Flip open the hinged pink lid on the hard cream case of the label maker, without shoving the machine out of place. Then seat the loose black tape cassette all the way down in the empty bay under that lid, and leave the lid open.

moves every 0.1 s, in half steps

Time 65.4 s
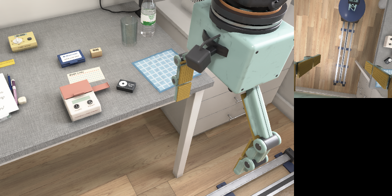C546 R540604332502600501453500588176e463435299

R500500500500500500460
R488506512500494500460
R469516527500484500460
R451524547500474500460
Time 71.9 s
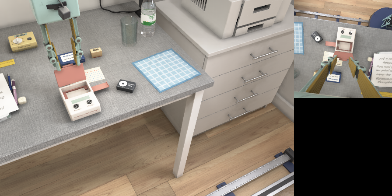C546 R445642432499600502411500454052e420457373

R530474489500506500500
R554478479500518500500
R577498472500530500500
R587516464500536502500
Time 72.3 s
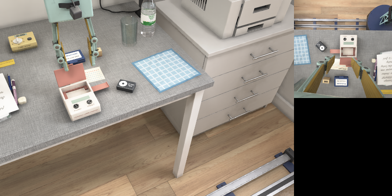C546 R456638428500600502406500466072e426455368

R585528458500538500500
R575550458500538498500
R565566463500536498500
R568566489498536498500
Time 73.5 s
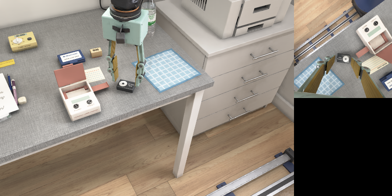C546 R494659432500600501404499528072e453480374

hold
hold
R500512502
R500524502
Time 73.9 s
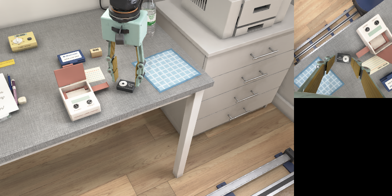C546 R494659433500600502404500528072e452480374

R500526502
R500518500
R500508500
hold
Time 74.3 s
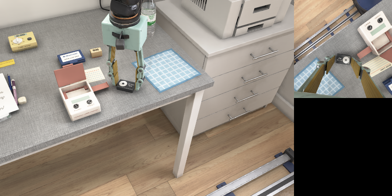C546 R494664433500600502404500528072e453484375

hold
R500500500500500500482
hold
hold
hold
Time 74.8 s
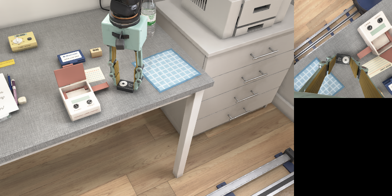C546 R494664433500600502404500528061e453484375

hold
hold
hold
R500500500500500500504
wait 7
R500488502
R500476502
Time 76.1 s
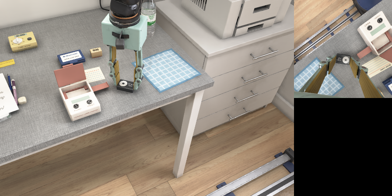C546 R494664433500600502404500528060e453483375

R498464500
R500464500
R500478498
hold
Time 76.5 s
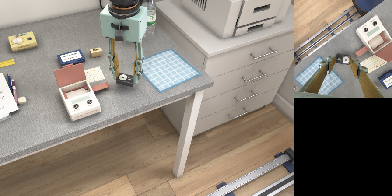C546 R494656433501600502404500528060e451478373

hold
hold
R478490494500486500500
R452482483500470500500
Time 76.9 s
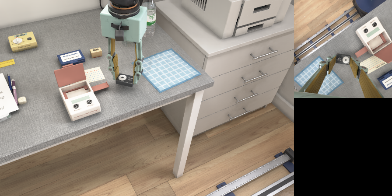C546 R493656432500600502403499524060e451477373

R431476475500460498500
R421480470498454500500
R415482470498450502500
R415484470498450504500
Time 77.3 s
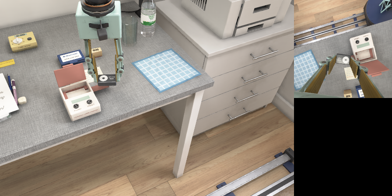C546 R475651427501600503401502489060e440467371

R419488472496452504500
R425490474496454504500
R432496477496466504500
R444500483498478502500
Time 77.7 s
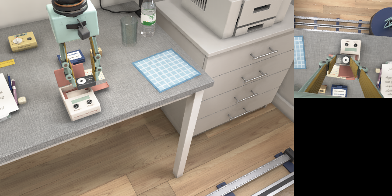C546 R458649421500600502409501458060e431460370

R462512489
R476522491
R490520496500500504500
R494510500
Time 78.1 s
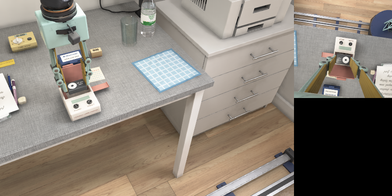C546 R452653419500600501411500454060e429461372

hold
R498502500500500500500
R500500500
hold
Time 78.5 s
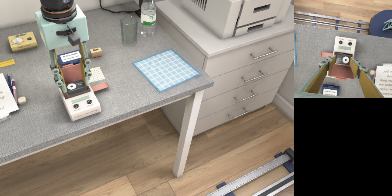C546 R452653419499600502412500453060e429462373

hold
hold
hold
R498510502
R498520504
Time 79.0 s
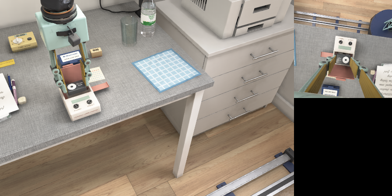C546 R451655420499600502412500453060e429462373

R500522502
R500518500
R498514500
R498510500
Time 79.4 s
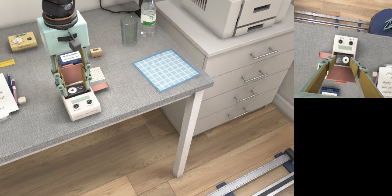C546 R451658420499600501412500453060e430466376

R498506500
R498508500
R500510502
R500510502
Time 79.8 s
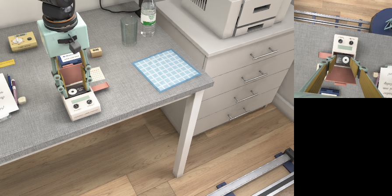C546 R451660420499600502412500453060e430467377

hold
R500506500
hold
hold
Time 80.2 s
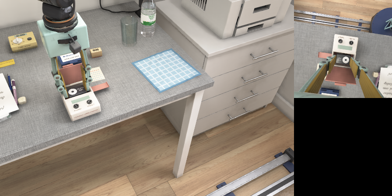C546 R451660420499600502411500453060e430467377

R500506500498502500515
R498506500500500500503
R498502500
R500494500
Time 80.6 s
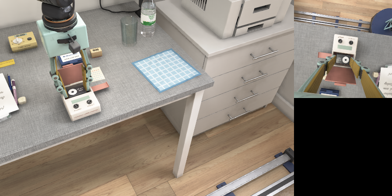C546 R451660420499600501411500454063e430467377

R500480500
R500470498
R502458498
R506444496
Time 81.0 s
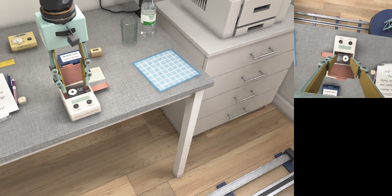C546 R451653420499600502411500454064e428462373

R506430492500500500540
R506418486500500500540
R506424482498500502540
R508440482498500502532
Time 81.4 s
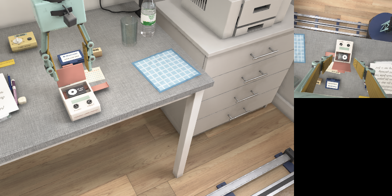C546 R452638417500600503412501453092e425450363

R508462486
hold
hold
R500502500
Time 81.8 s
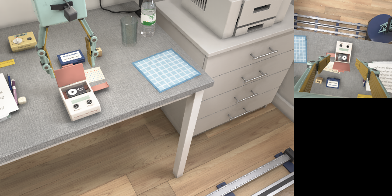C546 R453633415499600502412500453110e425447359

hold
hold
hold
hold
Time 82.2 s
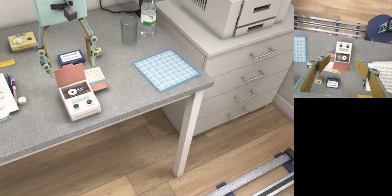C546 R453633415499600502411500453110e425447359

hold
hold
hold
hold
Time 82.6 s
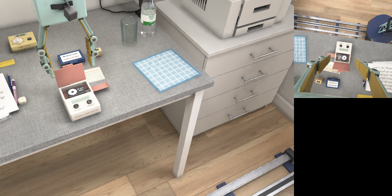C546 R453633415499600502412500453110e425447359

done
